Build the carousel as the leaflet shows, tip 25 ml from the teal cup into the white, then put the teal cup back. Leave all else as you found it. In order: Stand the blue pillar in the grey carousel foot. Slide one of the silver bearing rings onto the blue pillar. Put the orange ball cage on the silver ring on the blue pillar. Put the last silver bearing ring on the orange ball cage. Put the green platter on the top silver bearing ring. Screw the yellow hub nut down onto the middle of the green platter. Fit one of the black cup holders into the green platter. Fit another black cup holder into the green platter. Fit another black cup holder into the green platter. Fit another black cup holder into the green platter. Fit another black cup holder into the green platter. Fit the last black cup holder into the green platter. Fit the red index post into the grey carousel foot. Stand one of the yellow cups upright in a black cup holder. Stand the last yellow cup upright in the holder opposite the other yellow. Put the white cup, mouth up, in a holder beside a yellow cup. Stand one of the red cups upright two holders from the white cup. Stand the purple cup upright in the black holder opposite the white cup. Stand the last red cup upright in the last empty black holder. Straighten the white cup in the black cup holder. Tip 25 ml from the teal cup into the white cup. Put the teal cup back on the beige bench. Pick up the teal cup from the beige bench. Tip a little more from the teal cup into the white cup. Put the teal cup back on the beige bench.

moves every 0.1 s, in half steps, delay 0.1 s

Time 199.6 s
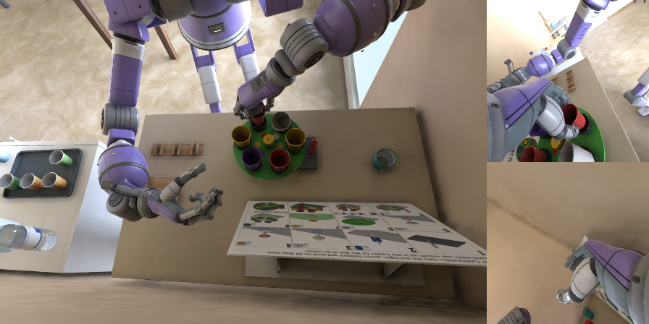C567 R464622288580475555552483416049t515515624i523579625m506579625r490540566e386658348 L487651343502600498598499520038t516481624i524428626m507427626r490460564e571607388

L500522500
L500520500t499498500i499502499
L502512500
hold
hold
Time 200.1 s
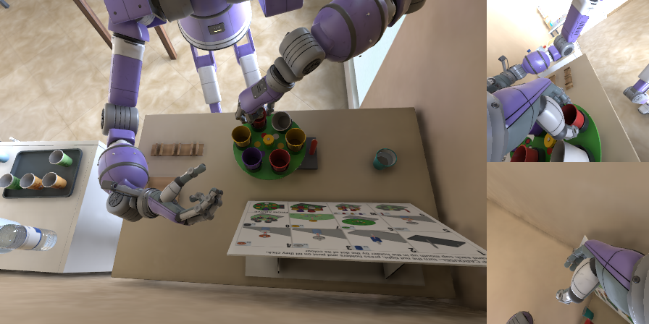C567 R464622288580475555552483416049t515515624i523579625m506579625r490540566e386658348 L487655343502600498598499520038t515481624i524428625m507428626r490460564e571608389

hold
Lt500499500i500501500
L500500500500502500500t501500500i501500500m500501500
Lt500501500i500499500m500499500
L500500500500502500500t500502500i500498500m500498500
L500500500500502500500t500502500i499497500m500497500
L500496500500502500500t500503500i500497500m500497500
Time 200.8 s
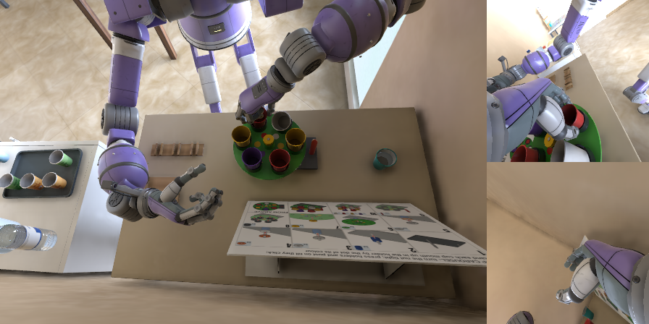C567 R464622288580475555552483416049t515515624i523579625m506579625r490540566e386658348 L487655343502600498598499519041t515483624i524427625m507427626r490460564e571608388

L500476500500500500500t500508500i500491500m500490500r500500501
L506454497498496500500t500507500i500491500r500500502
L531448480498488498500e509486517
L563456457498482498500
L587472445496474499500r500500501
